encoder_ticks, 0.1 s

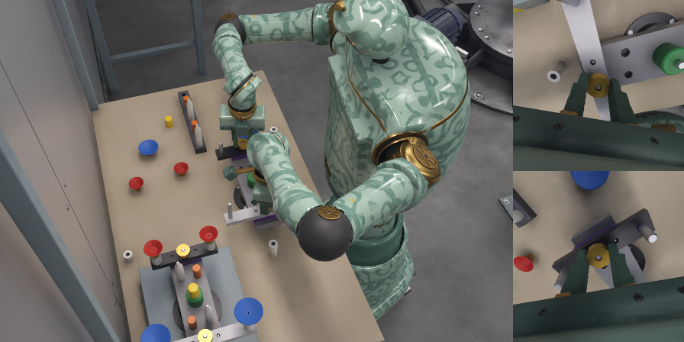R joints 86 22 -74 118 -144 132 146, 380 -50 110, 0 1 -100, -98 20 0, 27. L joints 127 39 -118 132 -103 82 -137, 354 148 108, 0 0 -100, -34 -94 0, 27. Torso joints 305. Base. Camera 503 857 1223, -10 -59 -80, -99 16 1
3024,2296,1203,3386,406,3553,3712,27,3490,2490,708,3555,877,2977,488,27,305,0,0,2048

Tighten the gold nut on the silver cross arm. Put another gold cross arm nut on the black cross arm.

3024,2296,1203,3386,406,3552,3713,0,3489,2490,708,3554,877,2976,487,0,305,0,0,2048
